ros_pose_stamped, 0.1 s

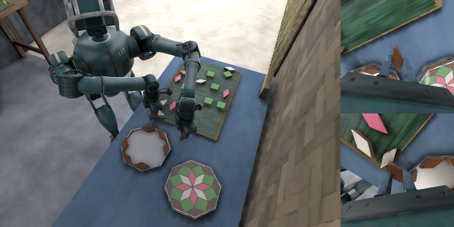R 395 72 74, 0 0 -100, 100 -6 0, 28. L 576 133 74, 0 0 -100, 100 -7 0, 28. Base. Camera 965 -190 902, -51 32 -80, 54 84 0
right_pose: {position: {x: 0.3953, y: 0.0720, z: 0.0744}, orientation: {x: -0.729, y: -0.684, z: 0.000, w: 0.001}}
right_gripper: {position: 0.0278}
left_pose: {position: {x: 0.5757, y: 0.1333, z: 0.0739}, orientation: {x: -0.731, y: -0.683, z: 0.001, w: 0.002}}
left_gripper: {position: 0.0278}
base: {forward: 0.0000, left: 0.0000, turn_left: 0.000}

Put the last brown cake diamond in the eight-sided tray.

right_pose: {position: {x: 0.3948, y: 0.0722, z: 0.0747}, orientation: {x: -0.729, y: -0.685, z: 0.000, w: 0.000}}
right_gripper: {position: 0.0220}
left_pose: {position: {x: 0.5753, y: 0.1336, z: 0.0744}, orientation: {x: -0.731, y: -0.682, z: 0.001, w: 0.001}}
left_gripper: {position: 0.0220}
base: {forward: 0.0073, left: -0.0218, turn_left: -0.101}
